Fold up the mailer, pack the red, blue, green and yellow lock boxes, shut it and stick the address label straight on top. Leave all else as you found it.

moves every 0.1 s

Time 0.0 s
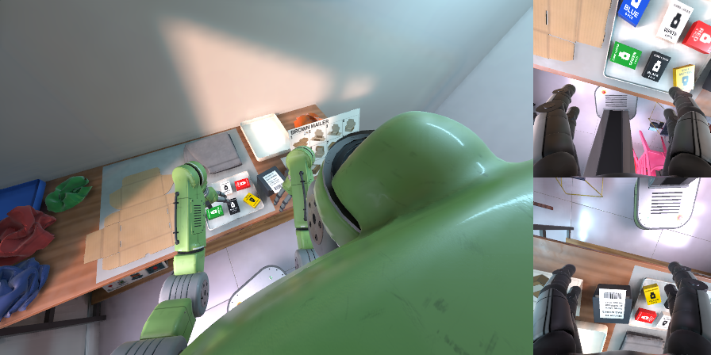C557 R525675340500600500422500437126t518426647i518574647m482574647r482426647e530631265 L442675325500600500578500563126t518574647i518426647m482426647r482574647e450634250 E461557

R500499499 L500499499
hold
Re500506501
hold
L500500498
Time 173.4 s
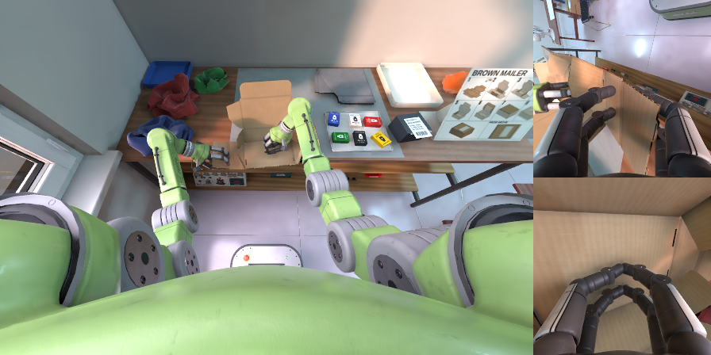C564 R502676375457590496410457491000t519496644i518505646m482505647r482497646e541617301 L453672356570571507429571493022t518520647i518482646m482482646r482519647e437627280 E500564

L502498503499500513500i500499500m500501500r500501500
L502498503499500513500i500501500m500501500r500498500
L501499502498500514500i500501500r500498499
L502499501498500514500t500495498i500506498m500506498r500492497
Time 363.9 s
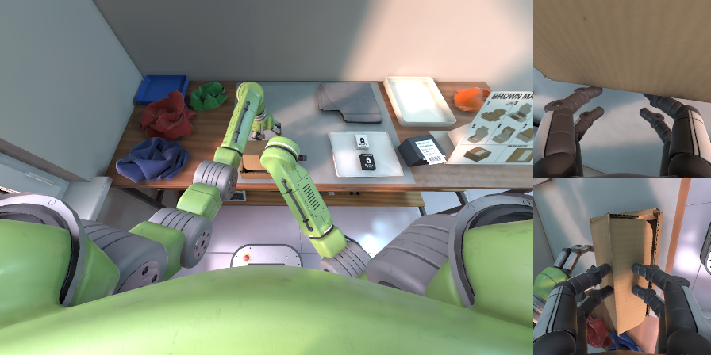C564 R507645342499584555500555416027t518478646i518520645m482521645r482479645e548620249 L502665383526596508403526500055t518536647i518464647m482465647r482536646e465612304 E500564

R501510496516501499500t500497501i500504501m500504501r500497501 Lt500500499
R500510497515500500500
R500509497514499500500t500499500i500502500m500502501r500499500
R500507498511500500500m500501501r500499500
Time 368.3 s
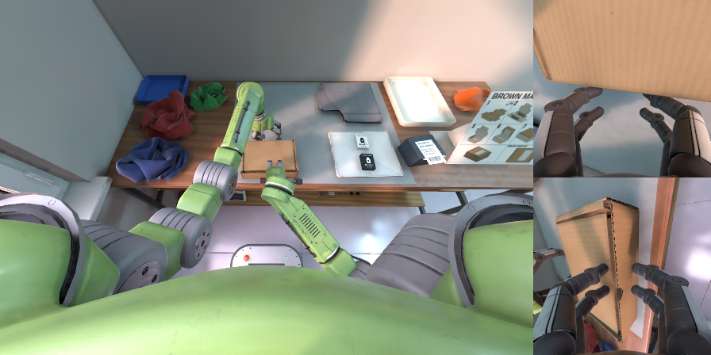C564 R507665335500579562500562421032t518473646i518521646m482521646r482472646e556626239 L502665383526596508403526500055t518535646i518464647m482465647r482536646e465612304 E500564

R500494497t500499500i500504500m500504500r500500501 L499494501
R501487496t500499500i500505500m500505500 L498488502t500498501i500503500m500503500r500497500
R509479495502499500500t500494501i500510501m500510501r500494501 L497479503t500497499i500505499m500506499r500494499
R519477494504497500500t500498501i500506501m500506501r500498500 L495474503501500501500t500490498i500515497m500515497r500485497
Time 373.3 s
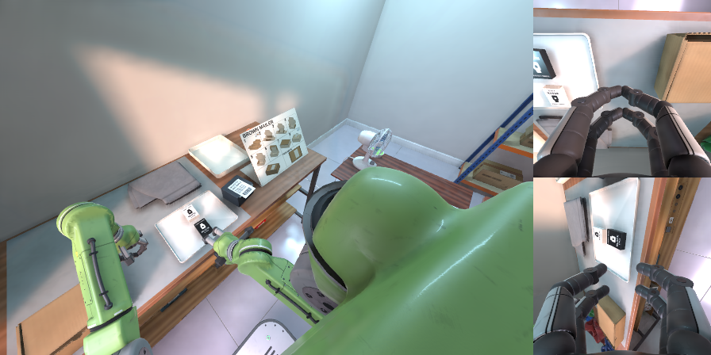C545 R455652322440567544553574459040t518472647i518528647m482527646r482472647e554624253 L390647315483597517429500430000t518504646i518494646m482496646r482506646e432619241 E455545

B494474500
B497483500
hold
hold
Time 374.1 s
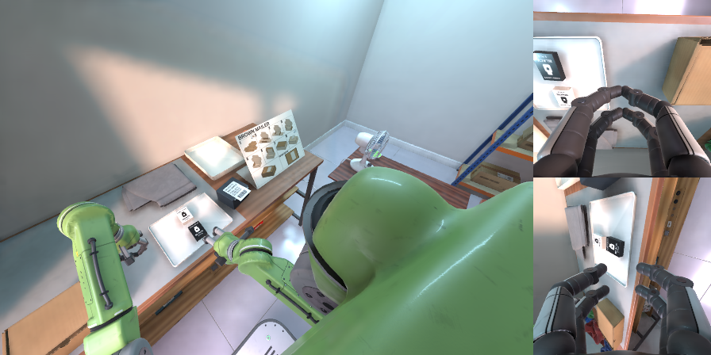C545 R456652323441567544554574459040t518472647i518528647m482527646r482472647e557624255 L391648316483597517429500430000t518504646i518494646m482496646r482506646e435619244 E455545

hold
hold
hold
hold
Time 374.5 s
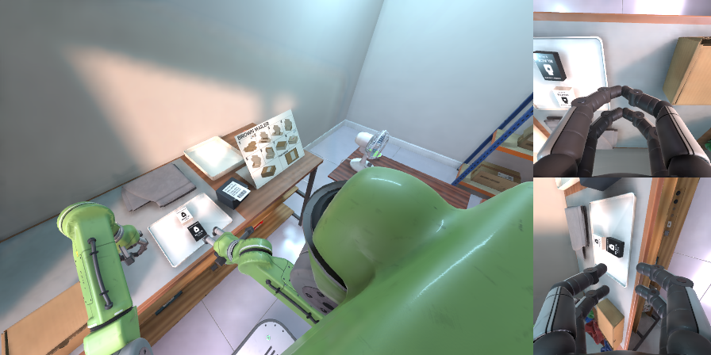C545 R456652323441567544554574459040t518472647i518528647m482527646r482472647e557624254 L390647316483597517429500430000t518504646i518494646m482496646r482506646e434619243 E455545

R500499499
R499499502498503502500
R498499506496506504500
R496500510494510506500
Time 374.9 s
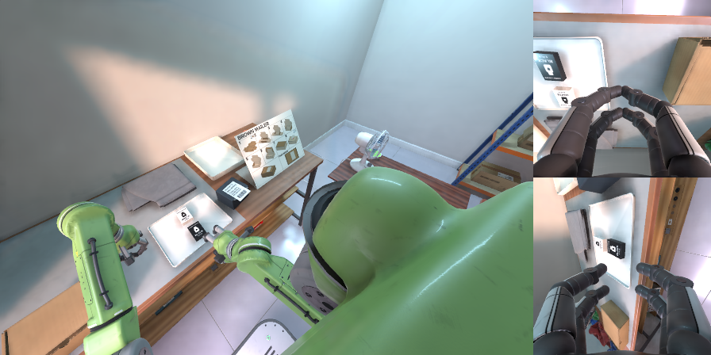C545 R455652324441567545548574454040t518472647i518528647m482527646r482472647e555624255 L390647316483597517429500430000t518504646i518494646m482496646r482506646e434619243 E455545

R494500513492513507500t500501500
R493498515490514508500
R493499516490515509500
R493499516490515509500
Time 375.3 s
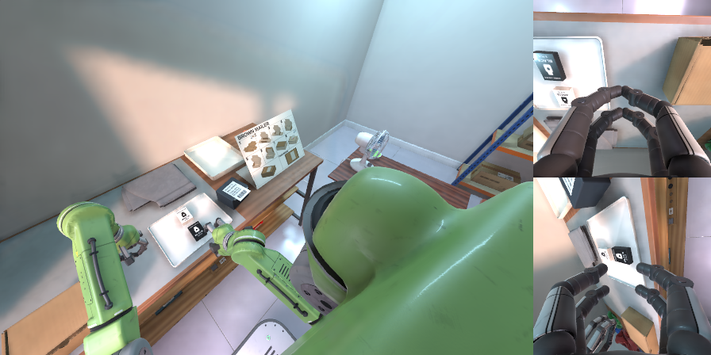C545 R452652331443566548528571435040t518473647i518528647m482527646r482472647e550626257 L390647316483597517429500430000t518504646i518494646m482496646r482506646e435619243 E455545

R493499516491515508500i500499500
R493499515491515508500
R493499515490515509500
R494499515490514509500
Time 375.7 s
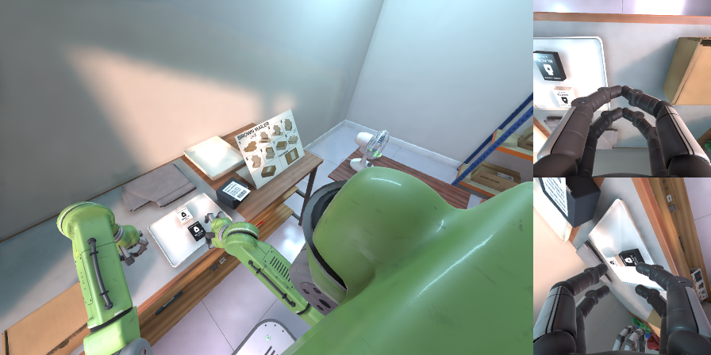C545 R449652338445567550504562422039t518473647i518527647m482527646r482472647e543628261 L390647316483597517429500430000t518504646i518494646m482496646r482506646e435619243 E455545

R494498515491514509500m500499500r500501500
R496498515491514509500
R500500515490514510500
R505500514490512512500
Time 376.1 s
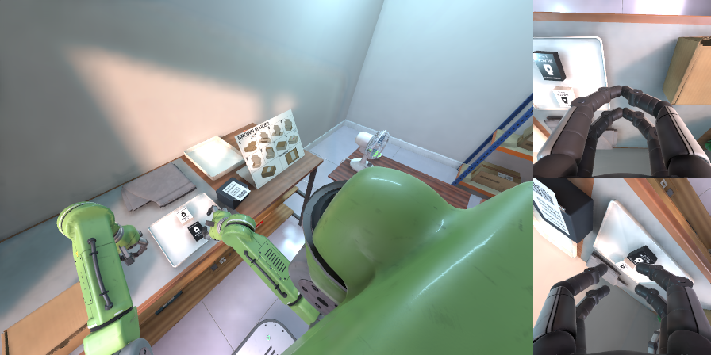C545 R448652344446566552482551416039t518473647i518527647m482527646r482473647e538629263 L391647316483597517429500430000t518504646i518494646m482496646r482506646e435619243 E455545

R508500512492511512500
R507500507495507508500
hold
R501499499
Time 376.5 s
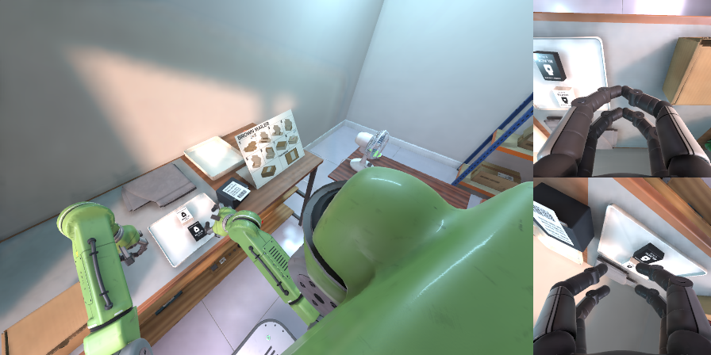C545 R450652348444564552468541415039t518473647i518527647m482527646r482473647e537629262 L391647316483597517429500430000t518504646i518494646m482496646r482506646e435619243 E455545

hold
R503499502499502503500t500501500i500499500
R507500507495506508500
R511501510492510512500
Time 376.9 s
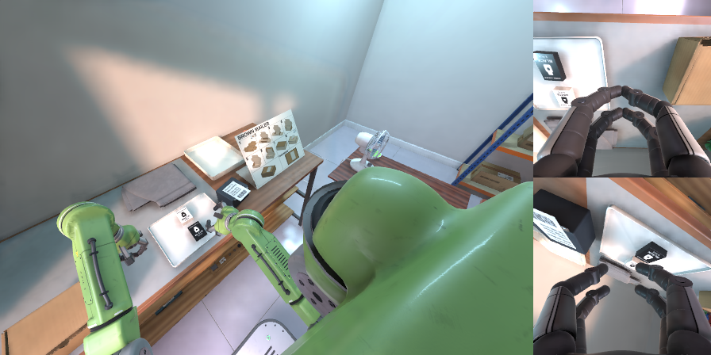C545 R451652350442563552460534415037t518473647i518527647m482527646r482473647e537629261 L391647316483597517429500430000t518504646i518494646m482496646r482506646e435619243 E455545

R501499499500500500500
hold
hold
hold
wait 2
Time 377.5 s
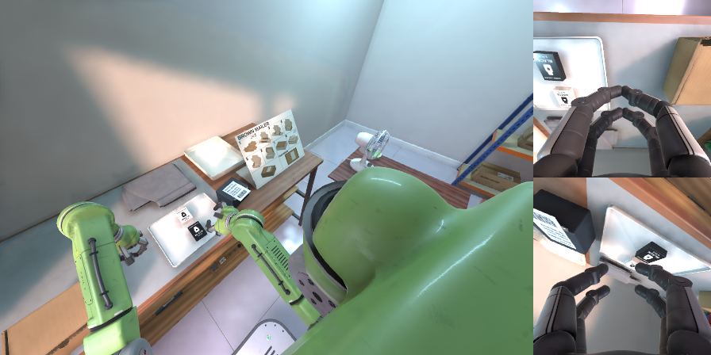C545 R451652349443563552463537415037t518474647i518526647m482527646r482473647e537629261 L391647316483597517429500430000t518504646i518494646m482496646r482506646e435619243 E455545

R499499500
R498500501 B498500500
R497500503 B495500500
R496499504 B492500500
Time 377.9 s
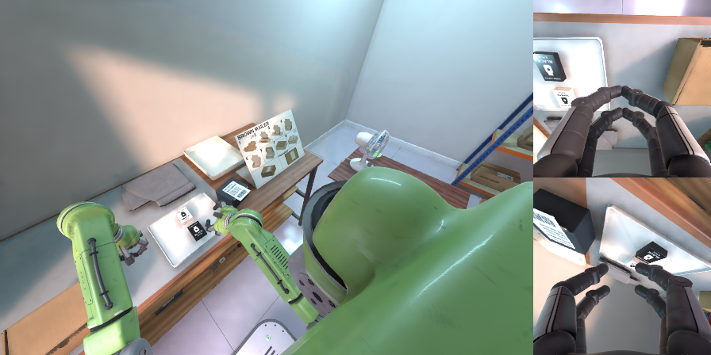C545 R450652350443563552463537415037t518474647i518526647m482527646r482473647e537629262 L391648315483597517429500430000t518504646i518494646m482496646r482506646e435619243 E455545

R495498505 B491500500
R493499506 B489500500
R491499508 B487500500
R490499509 B486500500
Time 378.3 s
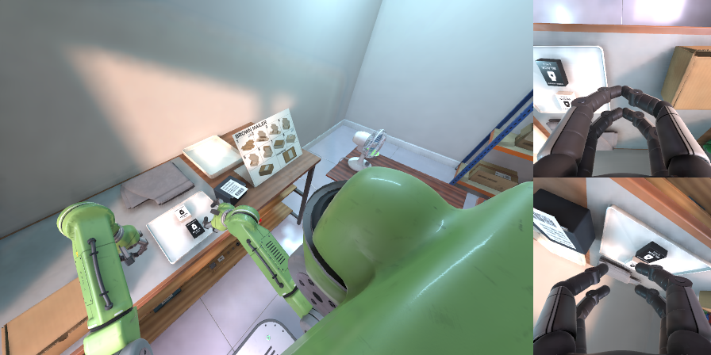C545 R447652352443563552463537415037t518474647i518526647m482527646r482473647e534630265 L391647316483597517429500430000t518504646i518494646m482496646r482506646e435619243 E455545

R490499509 B485500500
R489499510 B484500500
R489499510 B484500500
R489499510 B484500500
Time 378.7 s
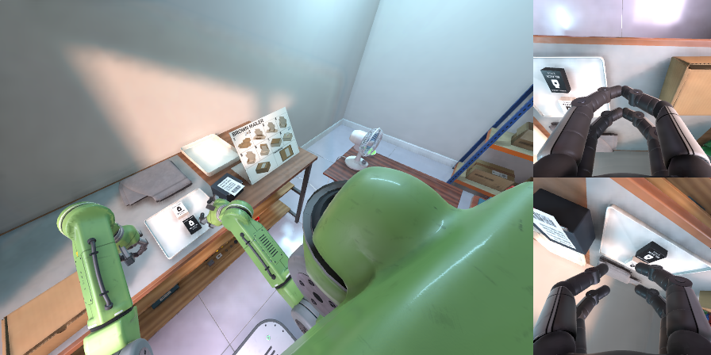C545 R442652358443563552463537415037t518474647i518526647m482527646r482473647e529631271 L391647316483597517429500430000t518504646i518494646m482496646r482506646e435619243 E455545

R490499510 B484500500
R490499510 B485500500
R491499509 B486500500
R492500507 B488500500
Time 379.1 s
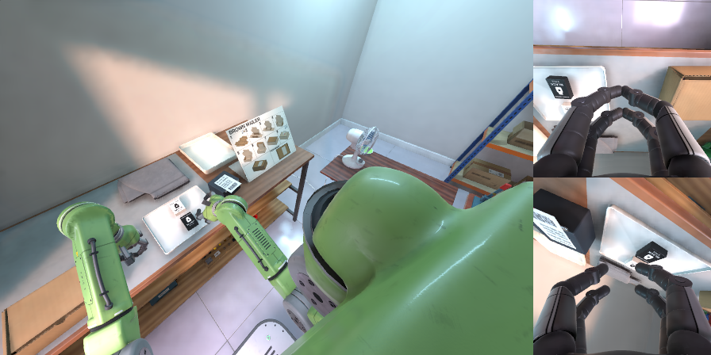C545 R438652362443563552463537415037t518474647i518526647m482527646r482473647e524631275 L391647316483597517429500430000t518504646i518494646m482496646r482506646e435619243 E455545

R493499506 B490500500
R494499505 B492500500
R496500503 B494500500
R498499501 B496500500
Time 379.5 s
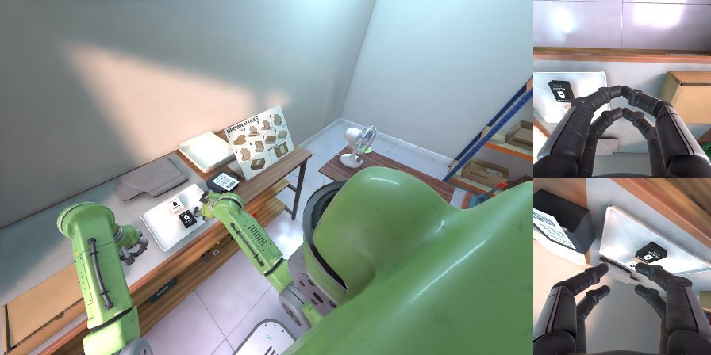C545 R435652365443563552463537415037t518474647i518526647m482527646r482473647e522631278 L390647316483597517429500430000t518504646i518494646m482496646r482506646e435619243 E455545

hold
hold
hold
R502499502498502503500t500503500i500497500m500497500r500503500
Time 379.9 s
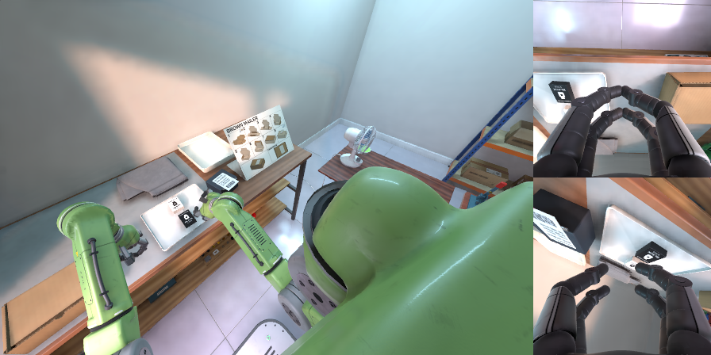C545 R435652365443563552463537415037t518474647i518526647m482527646r482473647e522631278 L391647316483597517429500430000t518504646i518494646m482496646r482506646e435619243 E455545

R505499505496504506500t500504499i500495499m500496499r500505499
R508500508494507509500t500511497i500485496m500486496r500515496
R511501511492509512500t500502500i500498500m500499500r500502500
R511501512491511513500t500498501i500502501r500498501
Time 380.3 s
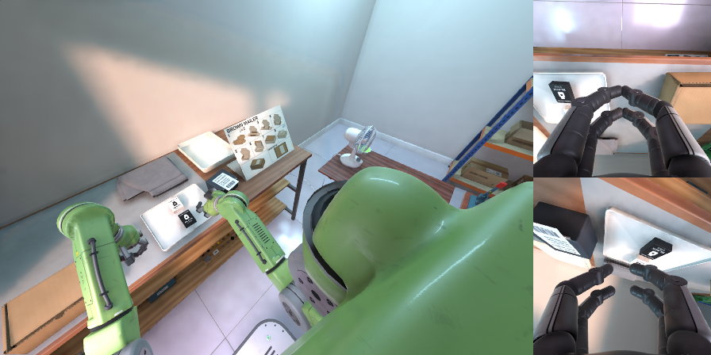C545 R438652368440560552451524416019t518481645i518517644m482518644r482483644e523631278 L391647316483597517429500430000t518504646i518494646m482496646r482506646e435619243 E455545

R511501512491511513500i500507502
R511500512491511514500m500503501r500496501
R511500512491510514500t500498500i500503500m500502501
R511500512491510514500t500499500
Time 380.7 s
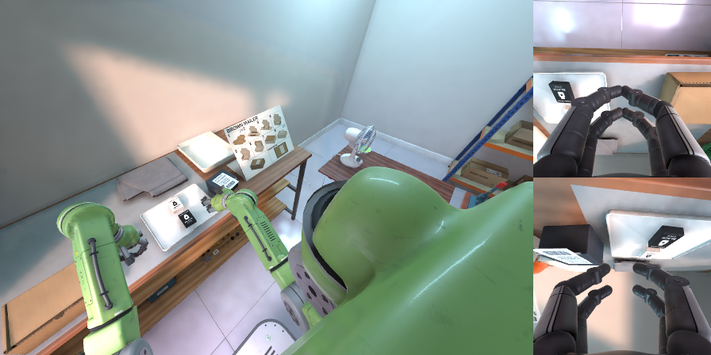C545 R442653374436555554436501423031t518476647i518523646m482524646r482476646e524632277 L391647316483597517429500430000t518504646i518494646m482496646r482506646e435619243 E455545

R511500512491511514500t500499500r500499500
R511501512491511513500
R511501512491511513500
R511501511490510514500
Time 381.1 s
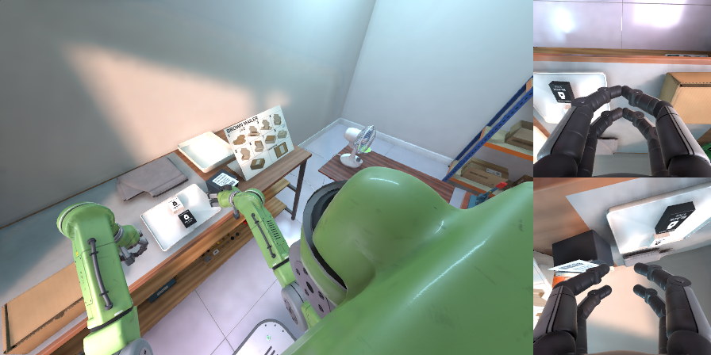C545 R446653379435550556427478435033t518475647i518525646m482524647r482476647e524632277 L391647316483597517429500430000t518504646i518494646m482496646r482506646e435619243 E455545

R512501511490509514500
R513503510490508514500
R513505509490507515500
R513506508490505516500
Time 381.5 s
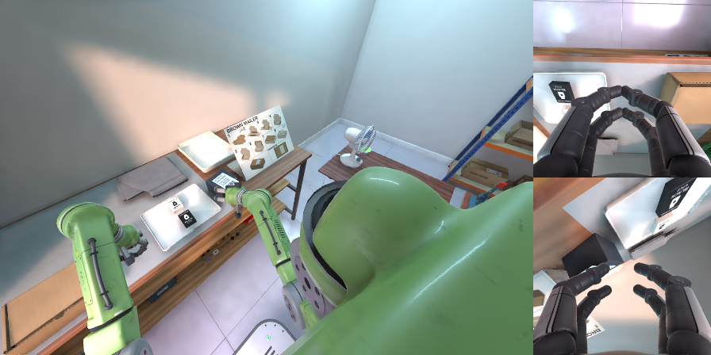C545 R451654384431545557427453450033t518475647i518525646m482524647r482476647e524633278 L391647316483597517429500430000t518504646i518494646m482496646r482506646e435619243 E455545

R514506507490504516500i500499500
R514506506489504516500
R514506507489504516500
R514507507490504516500
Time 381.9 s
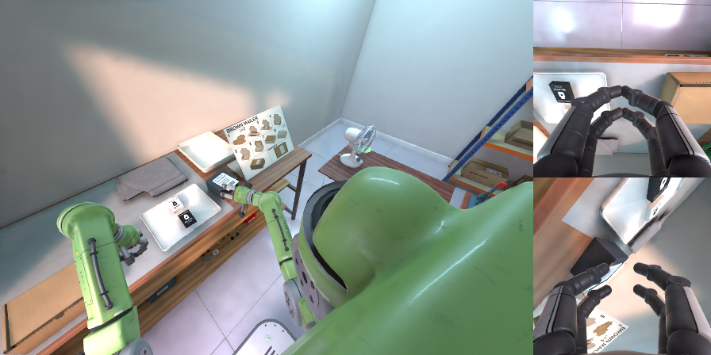C545 R456657387425537555439430463033t518475647i518524646m482524647r482476647e524635279 L391647316483597517429500430000t518504646i518494646m482496646r482506646e435619243 E455545

R514506507490504516500t500501500m500498500r500501500
R514506507489504516500m500499500
R514506507489504516500
R513506507490504516500
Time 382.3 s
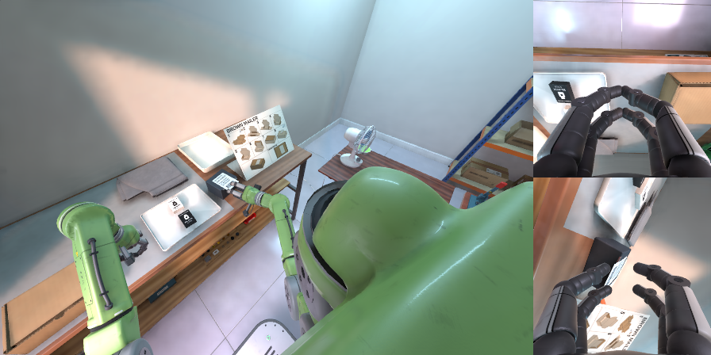C545 R462659391420527554456413479032t518476647i518524646m482523647r482476647e524637281 L391647316483597517429500430000t518504646i518494646m482496646r482506646e435619243 E455545

R513507506490504515500m500499500
R512507507489504515500i500499500
R509506507489504515500
R505506507490504513500
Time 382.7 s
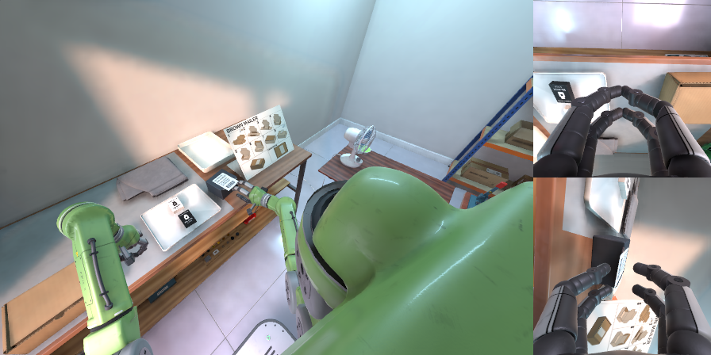C545 R467662394418518555475403495031t518476647i518523646m482523647r482476646e525638284 L391647316483597517429500430000t518504646i518494646m482496646r482506646e435619243 E455545

R501505507491503511500
R499503506493502508500
R498502503495501505500
R499500501497501503500
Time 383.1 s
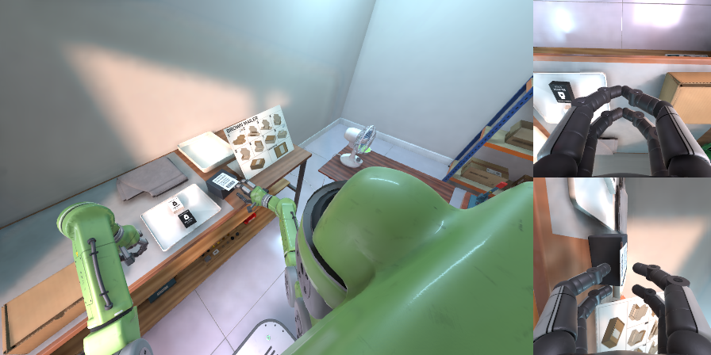C545 R467664397418514556488401507031t518476647i518523646m482523647r482476646e524638287 L391647315483597517429500430000t518504646i518494646m482496646r482506646e435619243 E455545

R500499499499500501500
R500499499
Rm500501500
R499499500t500503500i500498500m500498500r500503500
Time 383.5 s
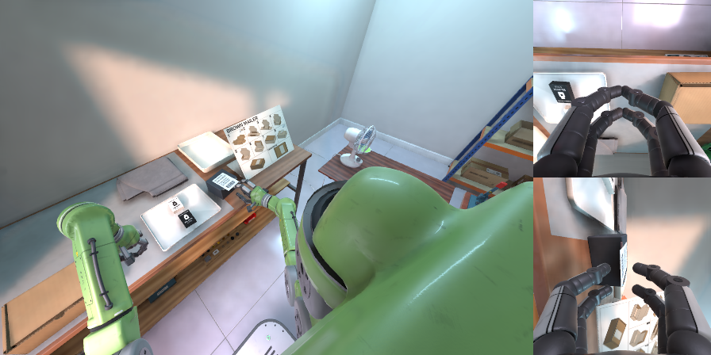C545 R467664397418514556489401508031t518476647i518523646m482523647r482476646e524638288 L391647316483597517429500430000t518504646i518494646m482496646r482506646e435619243 E455545

R494500504501501501500t500506498i500493498m500492497r500508498
R487502509502501503500t500502500i500499500m500497500r500502500
R484503511503501505500t500501500i500499500m500498500r500501500
R484503511504501505500t500506499i500493498m500492498r500508498
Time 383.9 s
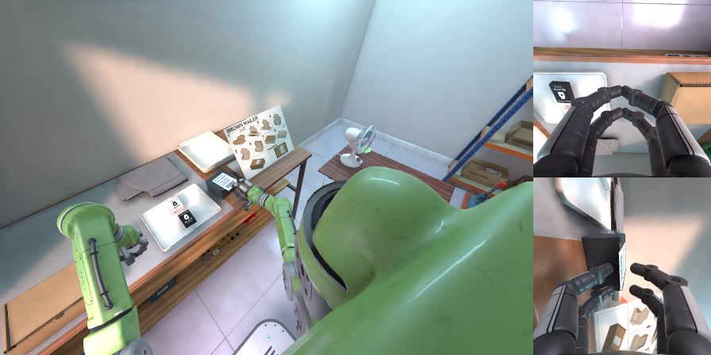C545 R462665401418509557493400505024t518480646i518520646m482519646r482480646e523639292 L391647316483597517429500430000t518504646i518494646m482496646r482506646e435619243 E455545

R486502509503500503500t500501501i500500501m500499501r500501501
R489500507t500504501i500497501m500497501r500503501
R492499504i500499502r500500502
R496499501t500506498i500492498m500492497r500508497
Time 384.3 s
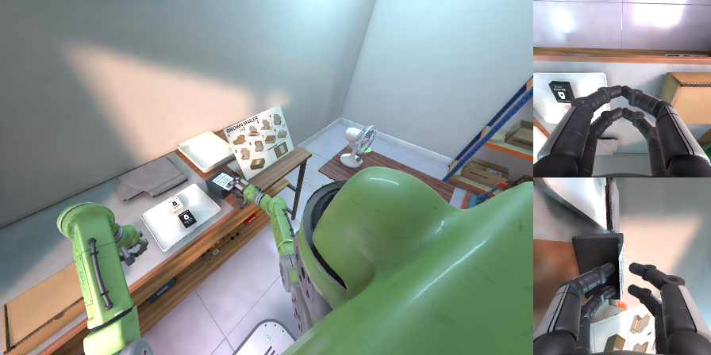C545 R457666404418505557496400503018t518484647i518517647m482516647r482483647e522639296 L391647315483597517429500430000t518504646i518494646m482496646r482506646e435619243 E455545

Rt500501500i500499500m500499500r500502500
R500499499i500499500
Ri500502501
hold
Rt500502500i500498500m500499500r500501500
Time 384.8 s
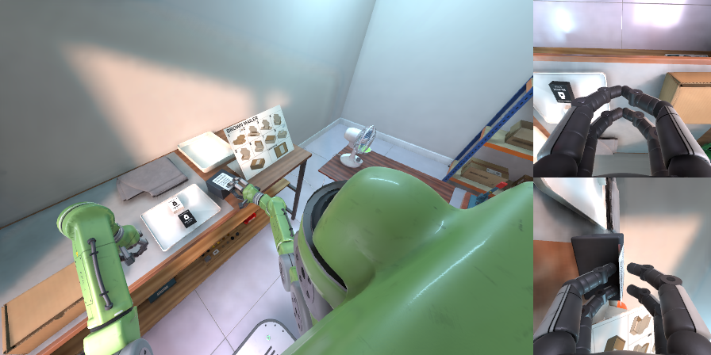C545 R457666405418505557495400503014t518485647i518515646m482514647r482486647e521639297 L391647315483597517429500430000t518504646i518494646m482496646r482506646e435619243 E455545

R500500499t500505498i500495498m500494498r500506498
Rt500503500i500499501m500498500r500502500
Rt500505500i500496501m500495500r500505500
hold
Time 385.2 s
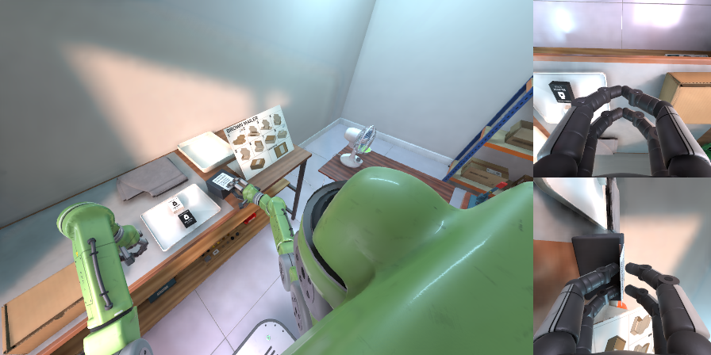C545 R457666405418505557495400503008t518489647i518512647m482511646r482489646e521639297 L391647315483597517429500430000t518504646i518494646m482496646r482506646e435619243 E455545

Rt500505500i500495500m500496500r500504500
R500499498t500505500i500494500m500495500r500505500
Rt500501500i500498499m500499500r500501500
Rt500508496i500486494m500487494r500513494
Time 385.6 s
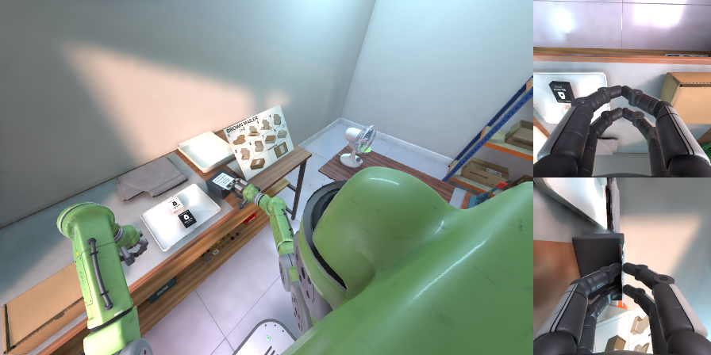C545 R457666405418505557495400503000t518493647i518508647m482508647r482493647e521639297 L391647315483597517429500430000t518504646i518494646m482496646r482506646e435619243 E455545

Rt500516490i500475485m500476486r500523486
Rt500522487i500470481m500470481r500530481
Rr500528482
Rt500520488m500472482r500527483
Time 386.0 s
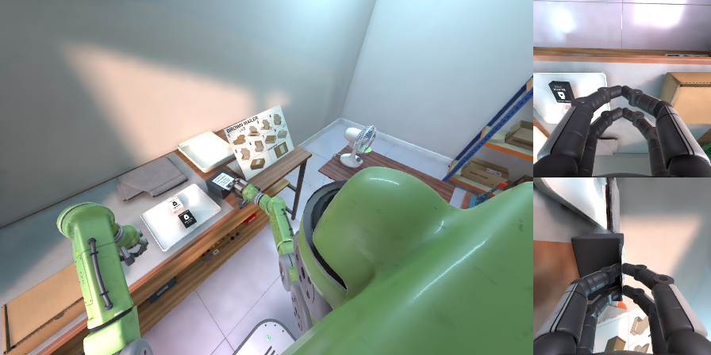C545 R457666405418505557495400503000t518495645i518506646m482505645r482495645e521639297 L391647315483597517429500430000t518504646i518494646m482496646r482506646e435619243 E455545

hold
R501498498
R501496498
R502493498
R502491498
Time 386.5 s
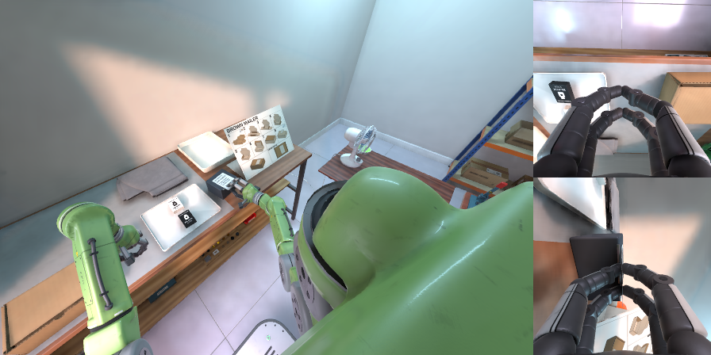C545 R457665405418506557495400503000t518495645i518506646m482505645r482495645e522639296 L391647315483597517429500430000t518504646i518494646m482496646r482506646e435619243 E455545

R502490497
R502491497
R502491498
R501491499
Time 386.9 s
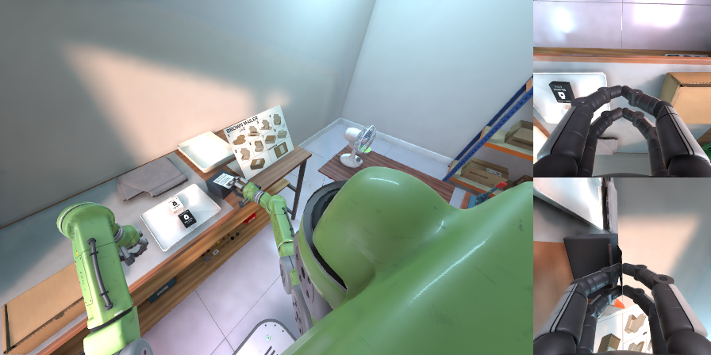C545 R458662404418506557495400503000t518495645i518506646m482505645r482495645e522639295 L391647316483597517429500430000t518504646i518494646m482496646r482506646e435619243 E455545

R500494499
hold
hold
hold
hold
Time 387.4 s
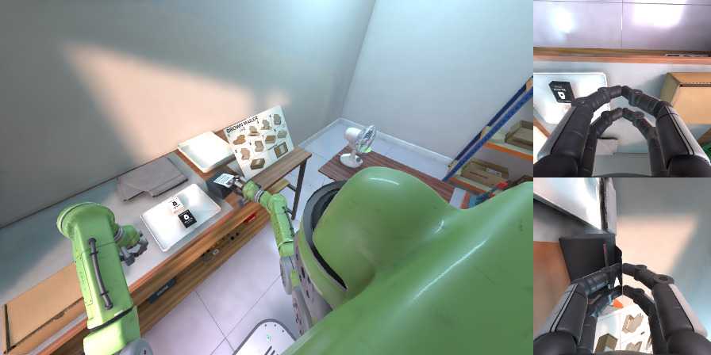C545 R458660404418505557495400503000t518495645i518506646m482505645r482495645e522639295 L391647315483597517429500430000t518504646i518494646m482496646r482506646e435619243 E455545

R502494498
R503488497
R503480495
R502476493500501500500e501493491
